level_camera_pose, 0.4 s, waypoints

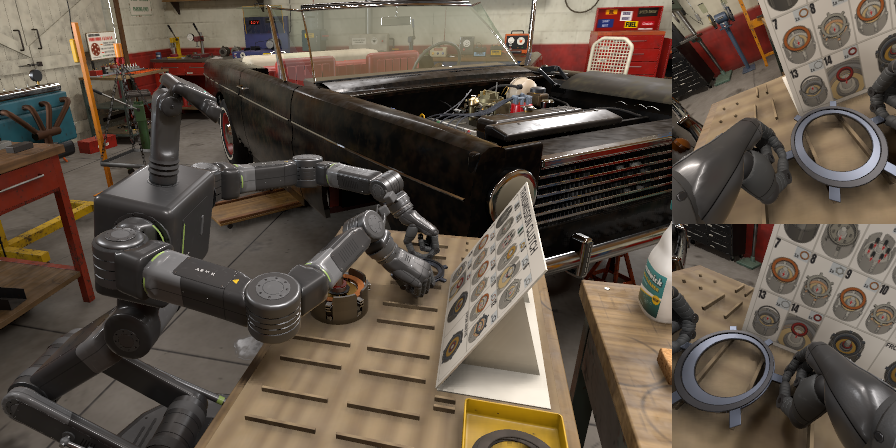R 171 618 1009, 10 95 29, 94 0 -34, 0, tips 16 42 106, 19 52 107, 7 44 68, -10 41 61, -21 40 55. L 212 619 1165, -6 95 -30, -98 -1 19, 0, tips 17 -42 106, 19 -50 107, 7 -43 69, -10 -41 61, -21 -41 55. Base. Camera 642, -1 40 92, 100 3 0
R543654502510595529594500466000t500500500i500500500m500500500r500500500l500500500 L553655541494595470402499519000t500500500i500500500m500500500r500500500l500500500 B500500500

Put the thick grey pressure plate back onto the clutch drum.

R542652503510595529594500466000t501500499i500499500m500500501r500499501l500500501 L552652540494595470402500520000t501499499i500502499
